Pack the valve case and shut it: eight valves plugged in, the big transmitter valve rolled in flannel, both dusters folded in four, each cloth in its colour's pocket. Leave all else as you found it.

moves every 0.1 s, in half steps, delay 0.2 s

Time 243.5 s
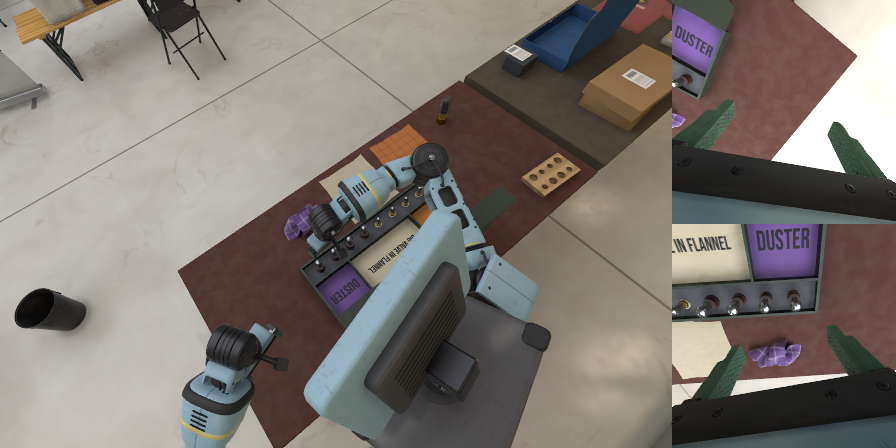C563 R470736353487599511434500425098e546675382 L436711267500600500447500415110e421689199

R534412504510484512504
R528428505510488512500
R520450503507492509500
R510474502
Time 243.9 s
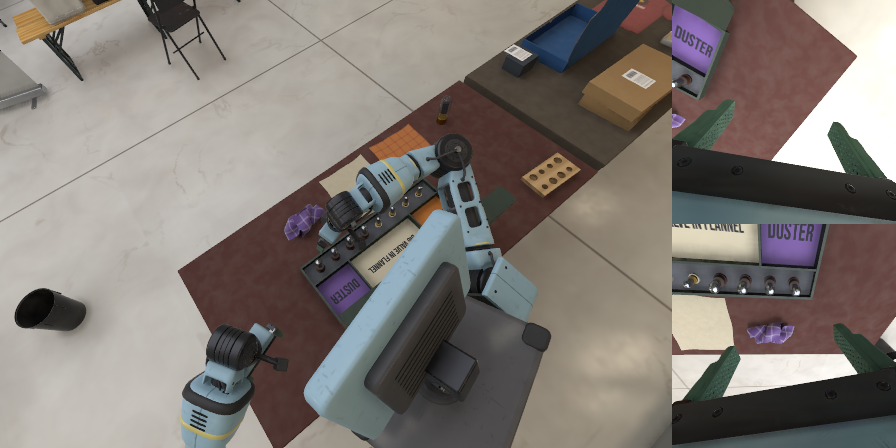C563 R478717353475596516443500418110e558669383 L436711267500600500447500415110e421690199

hold
hold
hold
hold
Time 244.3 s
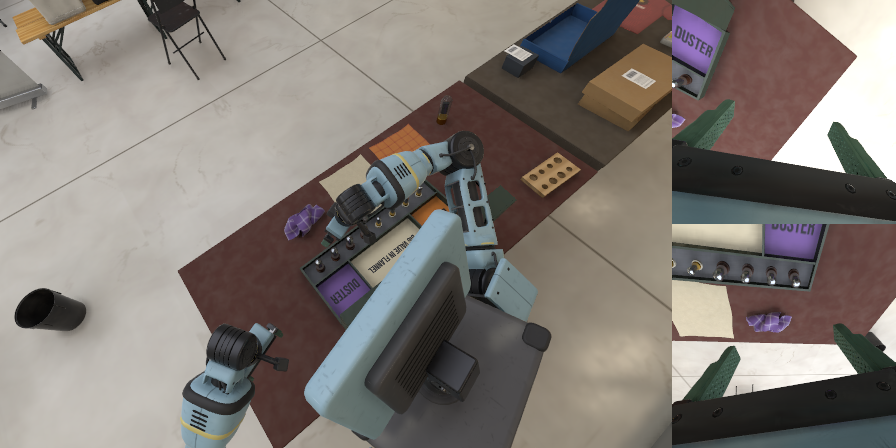C563 R480710354471594518446500416110e562668383 L436711267500600500447500415110e421690199

B499501499
B499503499
B498506498
B497509497
B496512495
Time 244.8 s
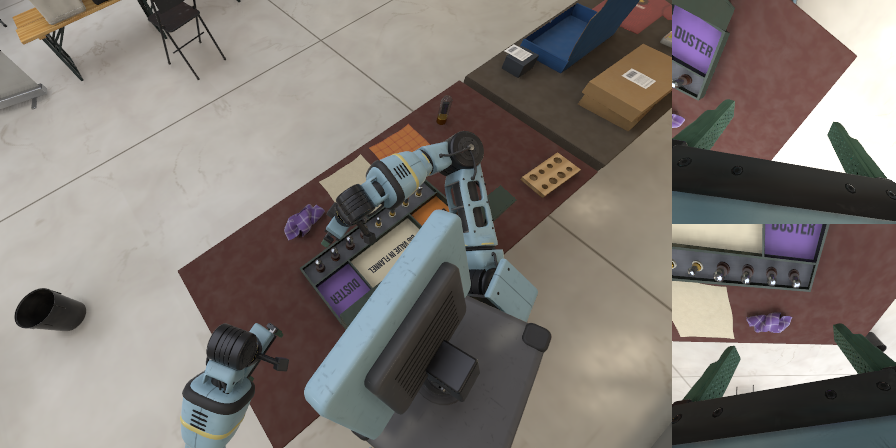C563 R481710354471594518446500416110e562668382 L437711267500600500447500415110e421690199

B496514495
B495516494
B494519493
B494521492
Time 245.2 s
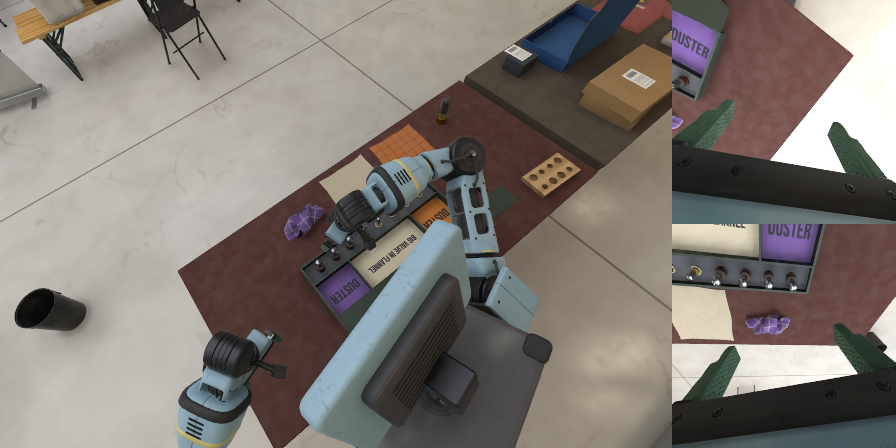C563 R481710349471594519445500416110e563668377 L435711263500600500446500416110e419689195

B493523491
B492525490
B492527490
B492529489
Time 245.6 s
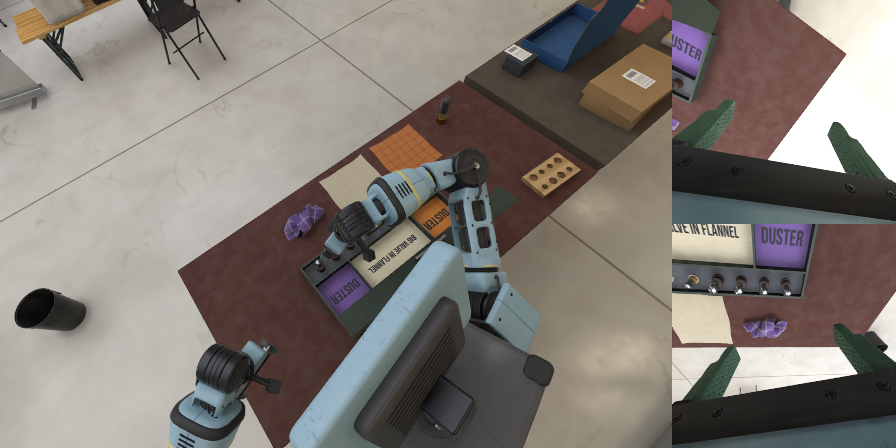C563 R480710342472594519443500418110e563668368 L433711256500600500444500417110e415689189

B491531489
R498500500 B490533488
B490534487
B489535487
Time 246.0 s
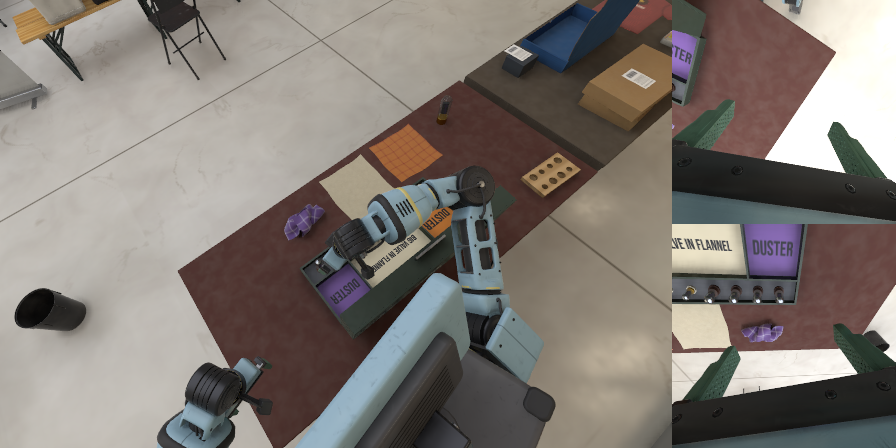C563 R480710331472594520440500420110e563668355 L430711248500600500441500419110e410689181

B489536487
B489538486
B489539485
B488539485
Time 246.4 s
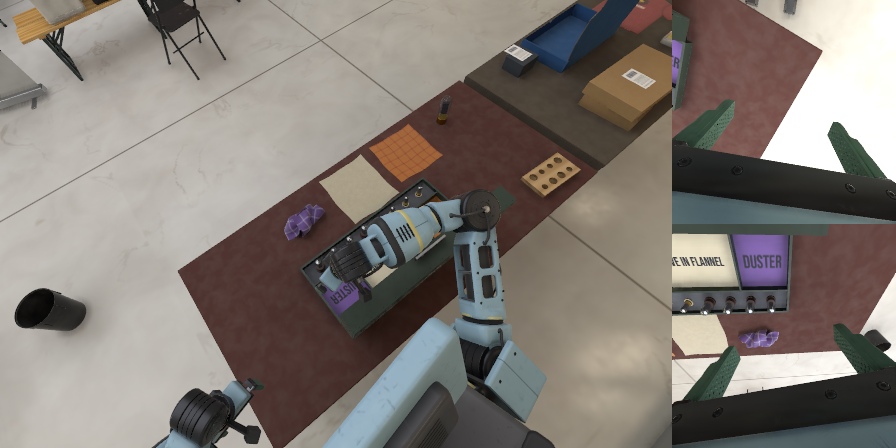C563 R479710318473594521437500422110e563668338 L426711237500600500438500422110e403690171

B488539485
B488539485
B488541485
B488540485
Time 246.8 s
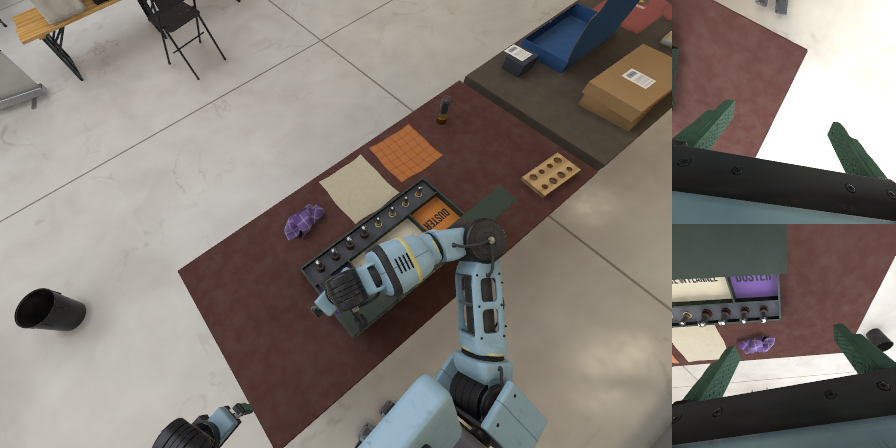C563 R477710304474594522434500425110e562668320 L420711225500600500434500425110e395690160

B488541485
B488540485
B488539485
B489538485
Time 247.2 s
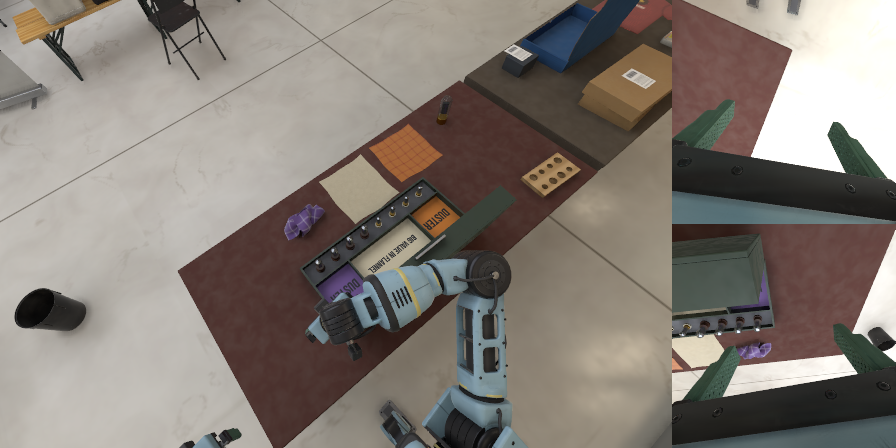C563 R474710289475594524431500428110e560668302 L414711213500600500431500428110e386690150

B489538486
B489538486
B489536487
B490535487
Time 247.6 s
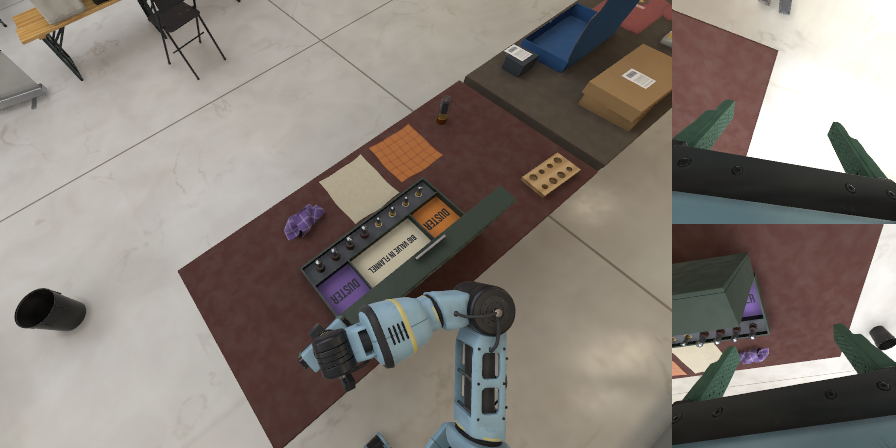C563 R471710276476594525427500431110e558668284 L408711202500600500428500431110e376689140

B490533487
B490531488
B491530489
B492529489
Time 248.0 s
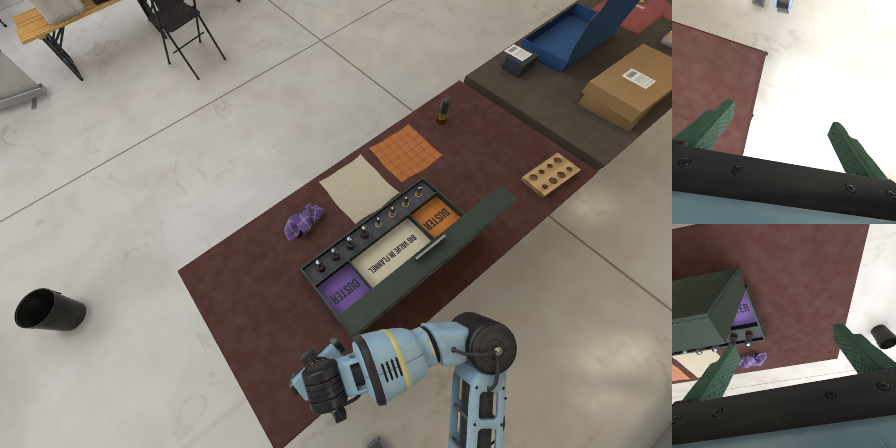C563 R468710263477594526425500434110e555668268 L401711192500600500425500434110e368689131

B492526490
B493524491
B493522492
B494520493
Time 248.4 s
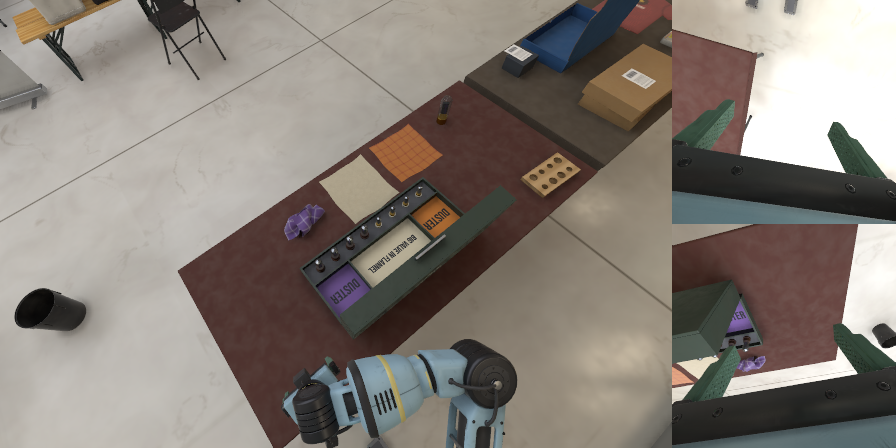C563 R465710253478594526423500437110e552668255 L396711184500600500423500436110e360690125

B495517494
B495515494
B496513495
B497510496
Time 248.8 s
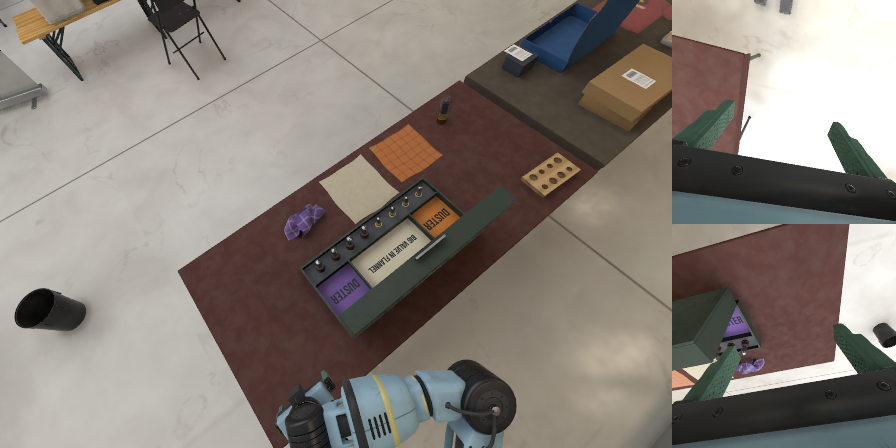C563 R462710246479594527421500438110e549668246 L392711179500600500422500438110e355690120

B498507497
B498505498
hold
B500501499
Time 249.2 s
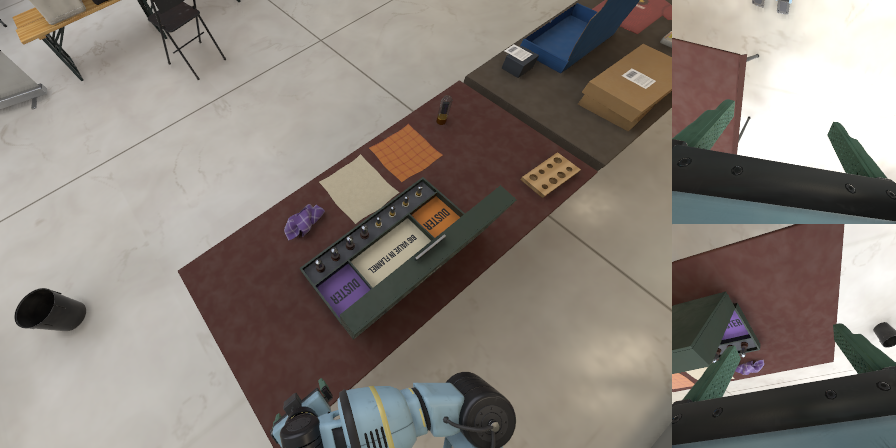C563 R461710242479594527420500439110e548668242 L390711176500600500421500439110e352690118

B500502497
B500505493
B500508490
B500510487
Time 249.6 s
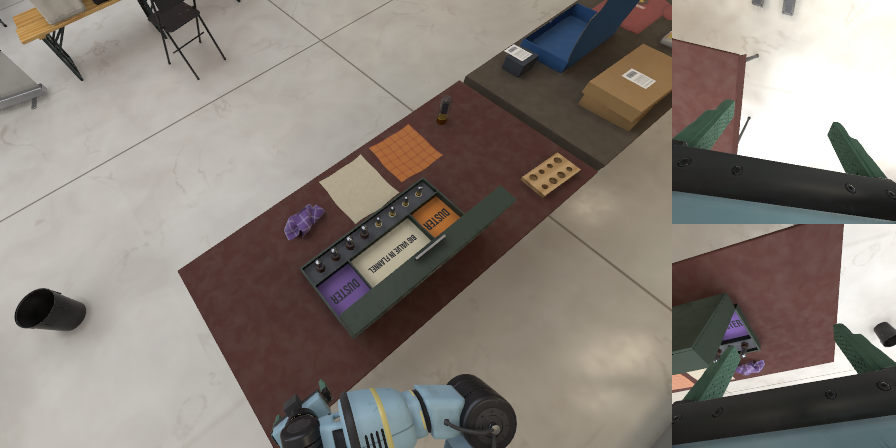C563 R461710242479594527420500440110e548668241 L390711176500600500420500439110e352690118

B500512484
B500513480
B501515477
B501518475
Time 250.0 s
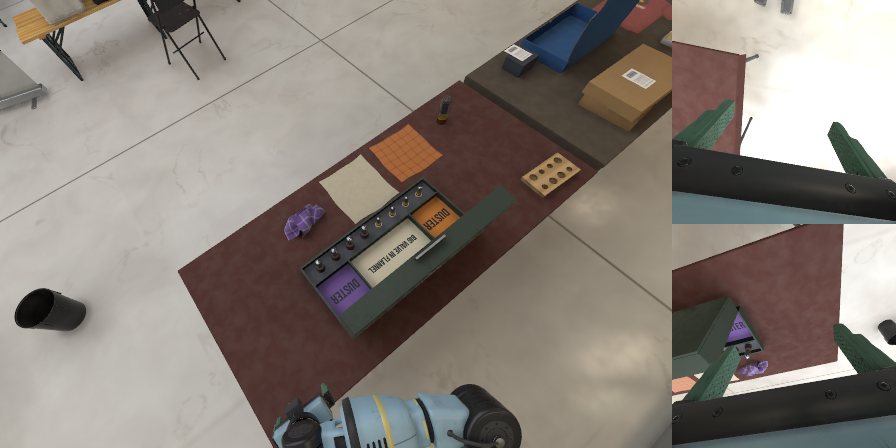C563 R462710240480594528418500443110e549668236 L388711177500600500418500442110e348690120

B500520473
B500522469
B501524466
B501525464
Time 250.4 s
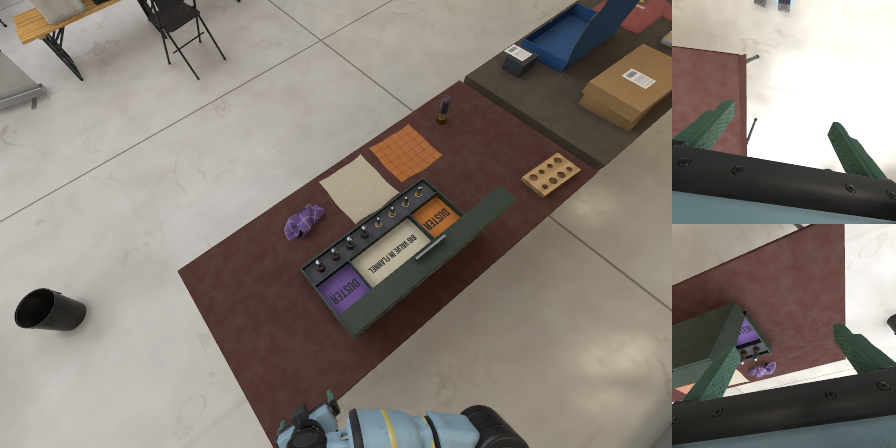C563 R465710237482594529414500449110e551668226 L387711180500600500414500449110e342690126

B501527462
B501529459
B501531457
B501532455
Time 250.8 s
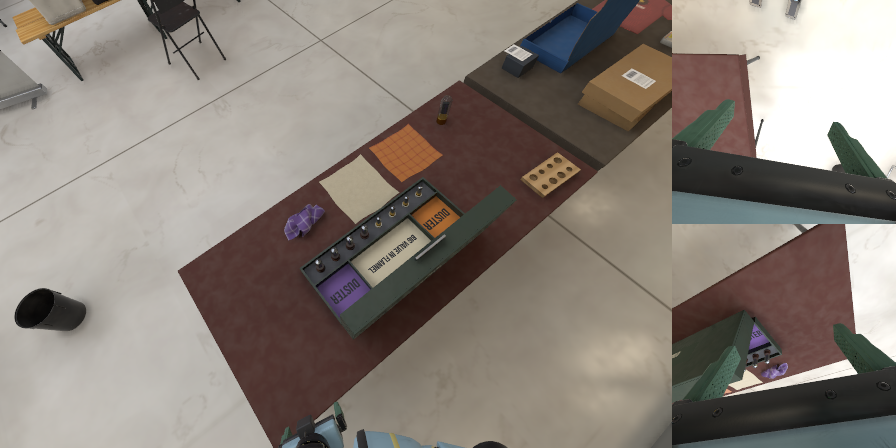C563 R469710232486594531408500460110e553668208 L384711184500600500408500460110e332690138

B502533453
B502534451
B502536449
B502537448
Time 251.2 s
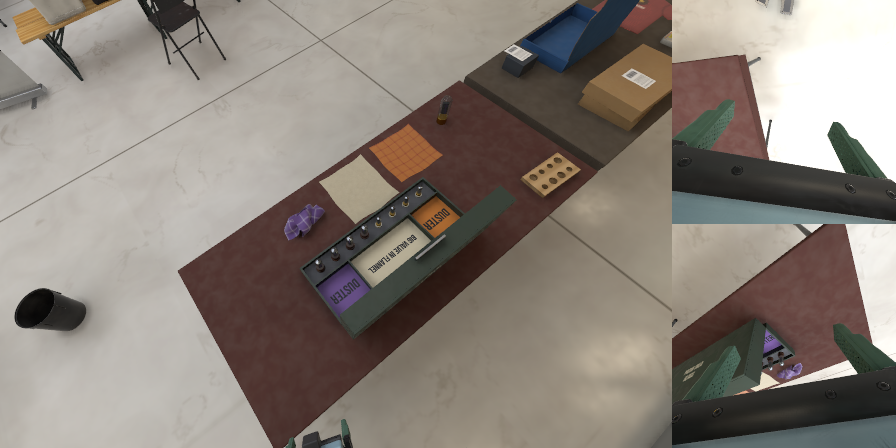C563 R472710226490594533404500472110e553668194 L382711189500600500404500471110e326689148

B502538447
B502538446
B502539444
B502539443
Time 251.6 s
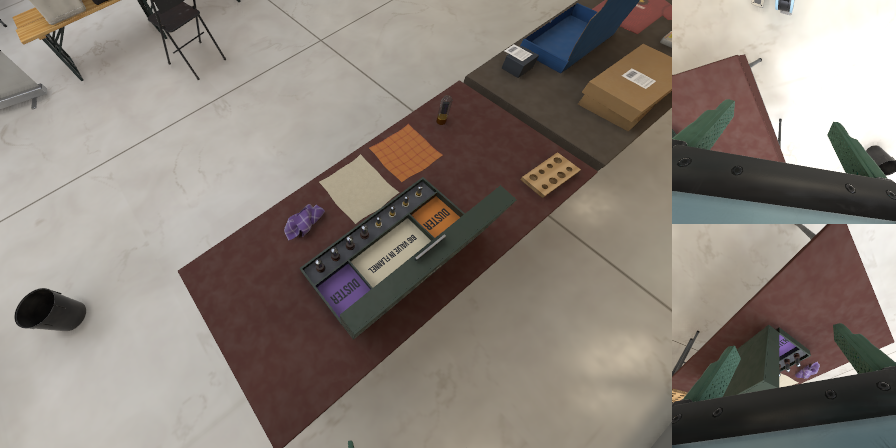C563 R475710218495594534401500487110e550668174 L380711195500600500401500486110e319689163

B502540443
B502540443
B502540443
B502540443
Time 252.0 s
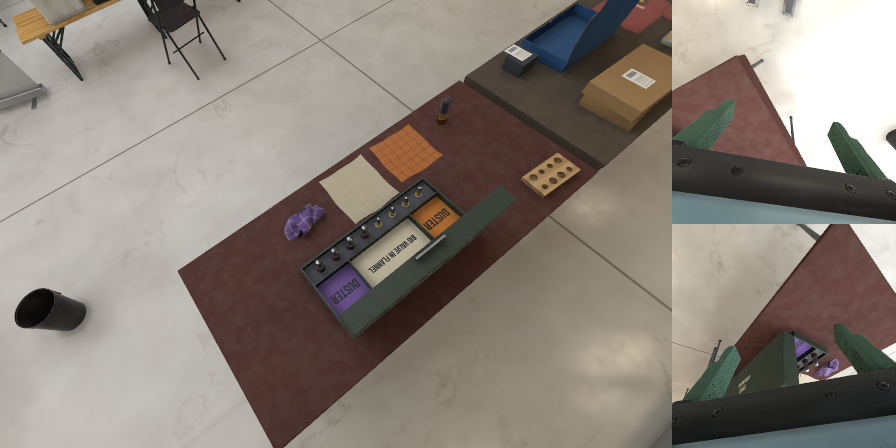C563 R477710208501594534400500504110e543668152 L380711203500600500400500504110e314690182

B502541442
B502540443
B502540444
B502540444
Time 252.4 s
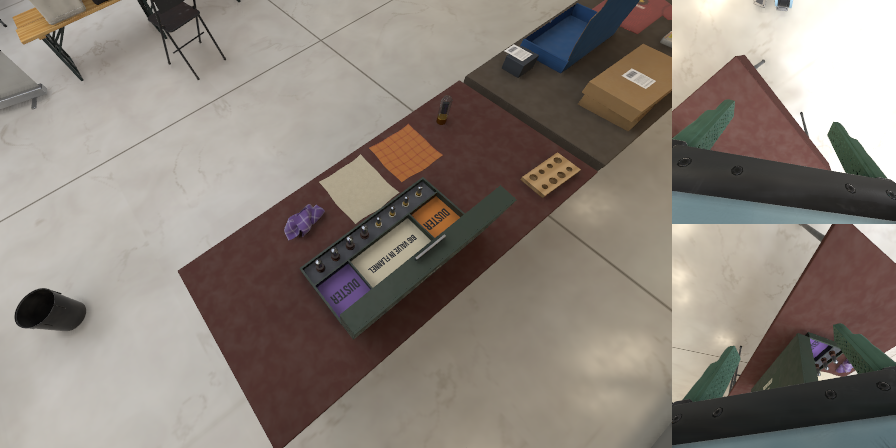C563 R477710199507594534402500521110e533668132 L380711210500600500402500521110e312690201

B502539445
B502538445
B502537447
B502536449
